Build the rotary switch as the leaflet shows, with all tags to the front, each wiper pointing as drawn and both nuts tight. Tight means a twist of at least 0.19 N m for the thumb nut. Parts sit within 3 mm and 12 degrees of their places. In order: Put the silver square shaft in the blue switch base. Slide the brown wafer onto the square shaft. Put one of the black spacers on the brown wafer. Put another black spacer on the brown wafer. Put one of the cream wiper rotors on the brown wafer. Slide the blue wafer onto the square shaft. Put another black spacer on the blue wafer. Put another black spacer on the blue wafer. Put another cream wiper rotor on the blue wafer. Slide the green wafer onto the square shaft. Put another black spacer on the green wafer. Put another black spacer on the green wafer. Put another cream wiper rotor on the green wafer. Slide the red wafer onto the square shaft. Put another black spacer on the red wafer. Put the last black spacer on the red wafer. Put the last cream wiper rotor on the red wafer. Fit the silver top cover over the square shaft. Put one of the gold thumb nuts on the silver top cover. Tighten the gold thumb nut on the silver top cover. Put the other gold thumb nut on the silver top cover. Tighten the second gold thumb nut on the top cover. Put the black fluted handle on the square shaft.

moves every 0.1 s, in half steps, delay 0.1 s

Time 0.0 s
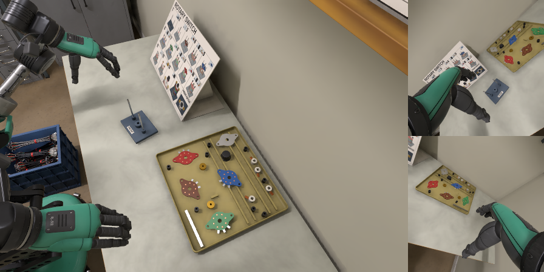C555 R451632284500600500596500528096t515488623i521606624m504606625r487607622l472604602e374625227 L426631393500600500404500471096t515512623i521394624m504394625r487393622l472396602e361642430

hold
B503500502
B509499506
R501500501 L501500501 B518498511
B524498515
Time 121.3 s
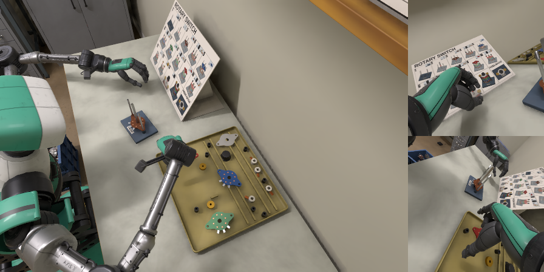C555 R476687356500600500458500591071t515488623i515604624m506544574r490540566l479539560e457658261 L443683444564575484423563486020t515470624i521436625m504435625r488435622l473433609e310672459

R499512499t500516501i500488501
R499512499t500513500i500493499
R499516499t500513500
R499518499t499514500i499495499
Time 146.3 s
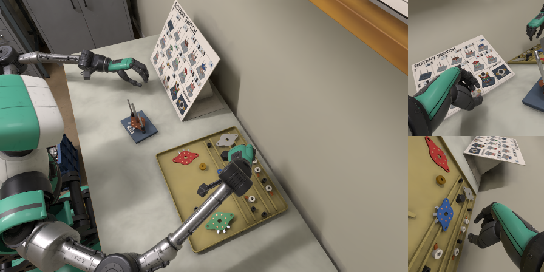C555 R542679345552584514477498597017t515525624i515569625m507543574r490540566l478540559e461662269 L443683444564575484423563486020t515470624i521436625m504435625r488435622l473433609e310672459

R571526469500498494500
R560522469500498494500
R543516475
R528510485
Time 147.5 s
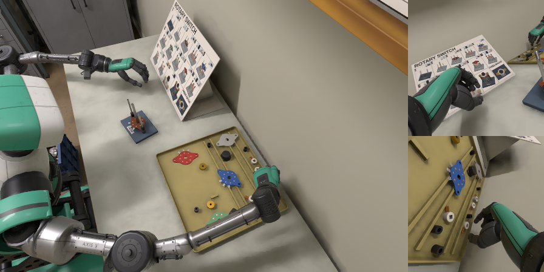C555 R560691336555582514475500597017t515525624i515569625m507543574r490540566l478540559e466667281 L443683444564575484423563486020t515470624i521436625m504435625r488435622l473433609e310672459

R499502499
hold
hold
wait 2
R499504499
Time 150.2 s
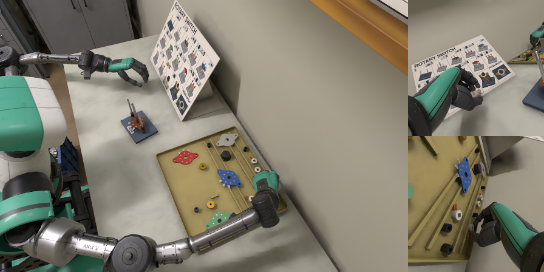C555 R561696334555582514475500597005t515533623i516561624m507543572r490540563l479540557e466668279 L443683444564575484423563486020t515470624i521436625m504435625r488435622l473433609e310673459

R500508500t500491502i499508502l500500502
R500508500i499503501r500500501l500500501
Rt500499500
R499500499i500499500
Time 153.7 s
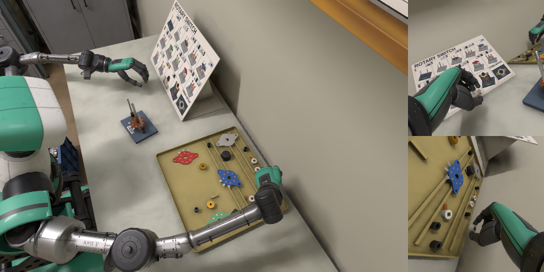C555 R561689334555582514475500597008t515530624i515562625m507544567r490541560l479540554e466665282 L443683444564575484423563486020t515470624i521436625m504435625r488435622l473433609e310673459

hold
R499498501
R489490506
R479482510
R466470518
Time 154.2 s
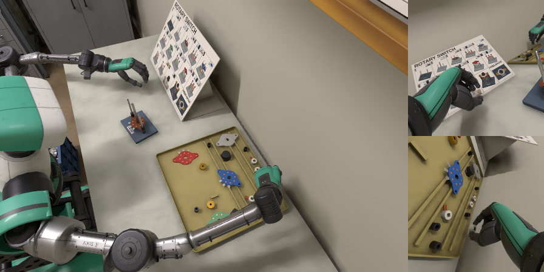C555 R560688335555582514475500597008t515530624i515562625m507544567r490541560l479540554e466665281 L443683444564575484423563486020t515470624i521436625m504435625r488435622l473433609e310673459

R455464527e485486461
R443458531
R434454534
R430456538500502500500r500501499
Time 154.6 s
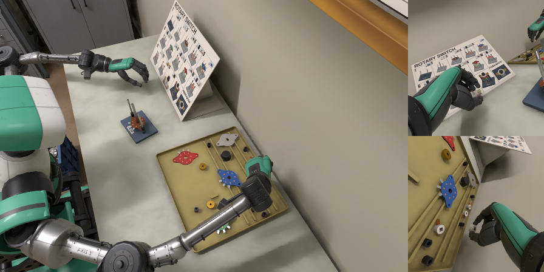C555 R552681340556582514475500597008t515530624i515562625m507544567r490541560l479540554e463663273 L443683444564575484424563486020t515470624i521436625m504435625r488435622l473433609e310673459

R430458541l500501499
R429464543
R429470540501500501500e487484479
R425474539
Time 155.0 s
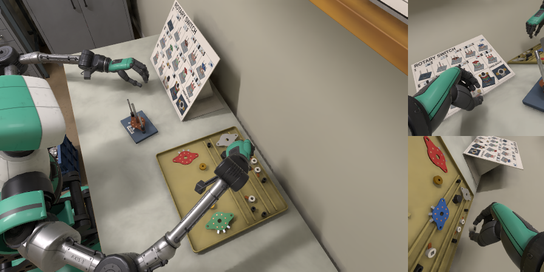C555 R537673348556582513476501597008t515530624i515562625m507544567r490541559l478541554e461661267 L443683444564575484423563486020t515470624i521436625m504435625r488435622l473433609e310673459

R423474537
R425480539
R427482541500502500500
R422484544
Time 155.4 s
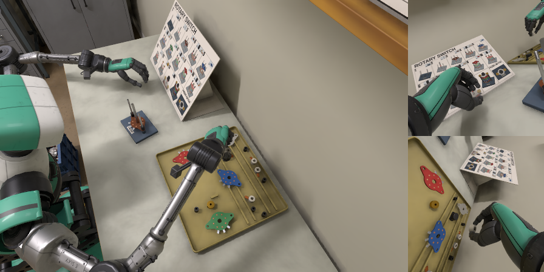C555 R522668356556582513477500597008t515530624i515562625m507544567r490542559l478541554e458658264 L443683444564575484423563486020t515470624i521436625m504435625r488435622l473433609e310672459

R419482547e496480504
R419480547e496476507
R422482544e499476513
R425486544500502503500e500480517
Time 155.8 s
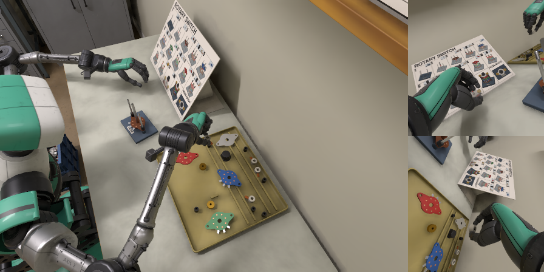C555 R505664366556582513478500597008t515530624i515562625m507544567r490542559l478541554e458654264 L443683444564575484424563486020t515470624i521436625m504435625r488435622l473433609e310672459

R425486544e500476520
R420492543
R416484542
R416490542500500500500
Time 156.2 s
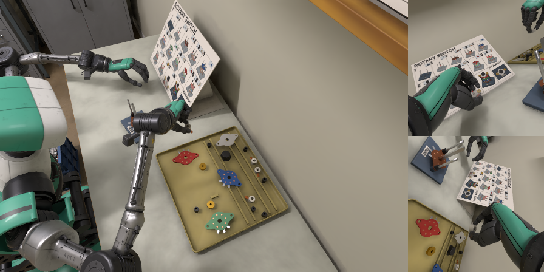C555 R489662375556582512479500598008t515530624i515562625m507544567r490542559l478541554e458650268 L443683444564575484424563486020t515470624i521436625m504435625r488435622l473433609e310673459

R419492544
R420494546e498466537
R422496544500502500500e494464538
R420494543e493464543
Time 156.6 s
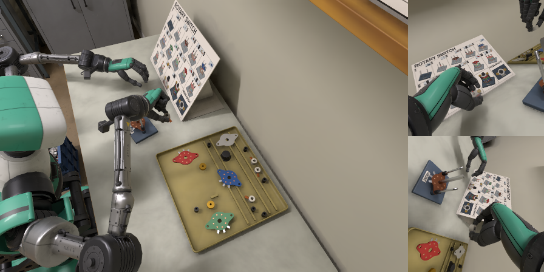C555 R472661384556582512479500598008t515530624i515562625m507544567r490542559l478541554e458644275 L443683444564575484423563486020t515470624i521436625m504435625r488435622l473433609e310673459

R420500543e494468547
R422494544
R423500543500502500500e496476560
R432500540t501505498i500497499e500490561
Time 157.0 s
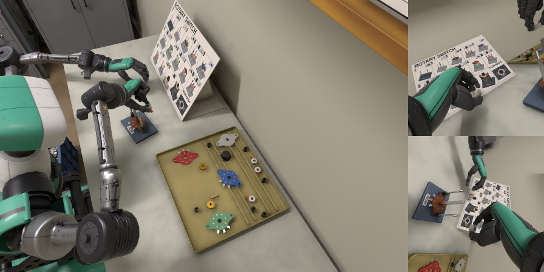C555 R456660393556582511480500598008t515530624i515562625m507544567r490542559l478541554e456636285 L443683444564575484424563486020t515470624i521436625m504435625r488435622l473433609e310673459

R443498534
R459498522
R471500513
R486508506
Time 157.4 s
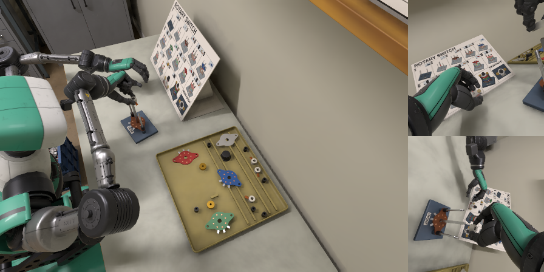C555 R444660400556582510481501598008t515531624i515563625m507544567r490542559l478541554e455634295 L443683445564575484423563486020t515470624i521436625m504435625r488435622l473433609e310673459

R496516502
R501516501
R500512500
hold
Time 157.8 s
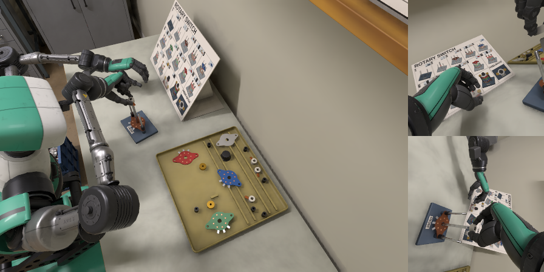C555 R442662401556582511481500598008t515531624i515563625m507544567r490542559l478541554e456634296 L443683444564575484423563486020t515470624i521436625m504435625r488435622l473433609e310673459

R499502499
R500502500
hold
hold
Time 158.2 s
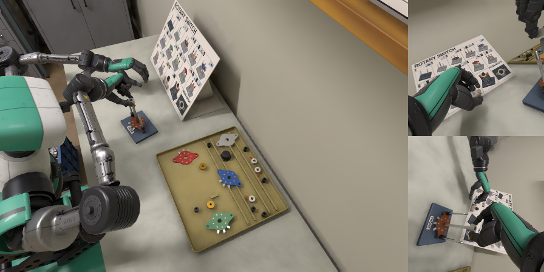C555 R442663401556582511481500598008t515531624i515563625m507544567r490542559l478541554e456634296 L443683444564575484424563486020t515470624i521436625m504435625r488435622l473433609e310673459

hold
R500500500500508497500
R501502501497520494500
R500502503497522494500e491488530
